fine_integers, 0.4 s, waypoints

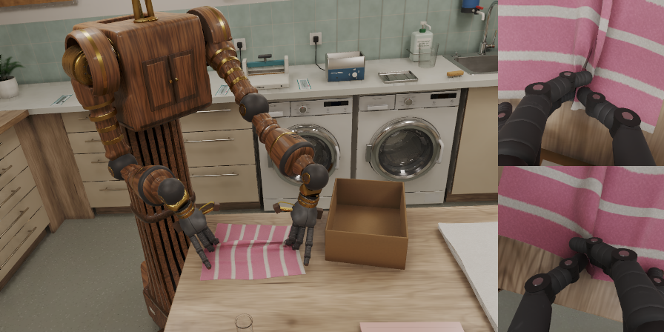R 449 -134 20, 14 33 -93, 90 -44 -2, 0, tips 0 -1 144, 23 -3 143, 0 16 148, -23 89 140. L 637 52 19, -18 -23 -96, -77 64 -1, 0, tips 0 4 145, 23 3 143, 0 -13 147, -23 -91 138. Camera 1355 -665 827, -69 55 -47, 65 75 -9
44897,-13353,1964,-24591,-15318,-4421,0,0,-88,14435,2303,-345,14280,0,1629,14765,-2303,8919,13973,63747,5185,1887,12232,-26031,1904,0,0,404,14452,2303,296,14346,0,-1331,14734,-2303,-9111,13821

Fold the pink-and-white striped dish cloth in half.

44869,-13354,2307,-24556,-15276,-4353,0,0,891,13879,2303,-379,14261,0,267,14277,-2303,8475,14244,63666,5208,2151,12227,-26016,1870,0,0,-562,13970,2303,376,14295,0,-193,14337,-2303,-7979,14451
